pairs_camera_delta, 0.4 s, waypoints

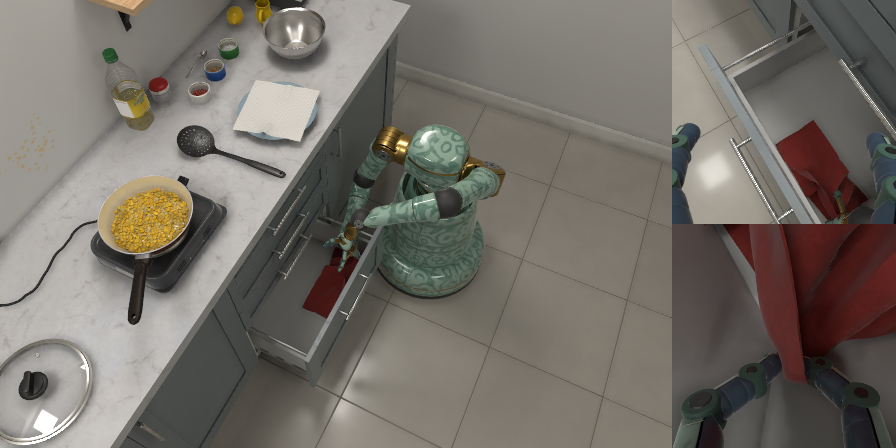R 89 138 2199, 29 43 86, -70 -52 50, 0, tips 0 -6 95, 0 5 95. L -11 104 1725, -50 68 54, -47 -73 49, 83, tips 0 48 97, 0 -48 97. Camera 2193, -3 -54 -84

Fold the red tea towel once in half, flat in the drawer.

R: position x=-1 y=-2 z=-2 rotation rx=-0.6 ry=-1.5 rz=-0.5 thumb thumb_x=+0 thumb_y=+11 thumb_z=-6 index index_x=+0 index_y=-16 index_z=-9 | L: position x=+0 y=+0 z=+0 thumb thumb_x=+0 thumb_y=-1 thumb_z=+0 index index_x=+0 index_y=+0 index_z=+0
